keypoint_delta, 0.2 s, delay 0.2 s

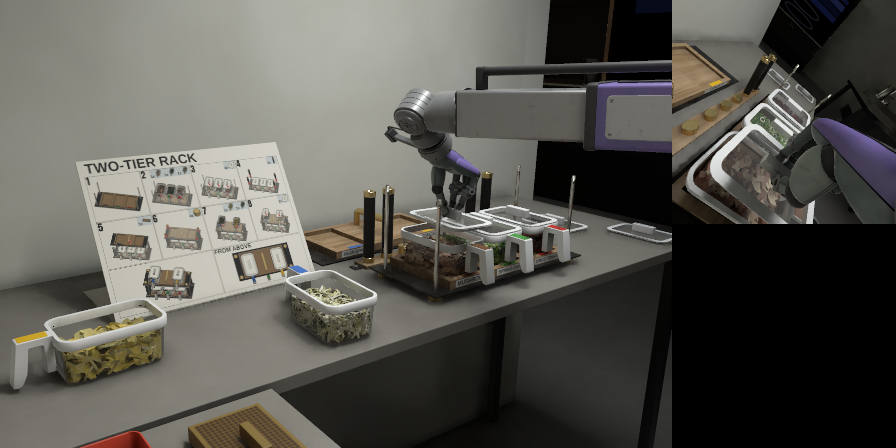R 230 320 1262, 1 100 0, 82 -1 57, 9, tips 14 35 122, 23 60 122, 5 58 123, -8 28 64, -17 31 57. Base. Camera 1274, 0 27 96, 100 0 0

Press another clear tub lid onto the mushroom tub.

R501509499505500506490500496t500518493i499493498m500489495r500500499l500500501 B500500500
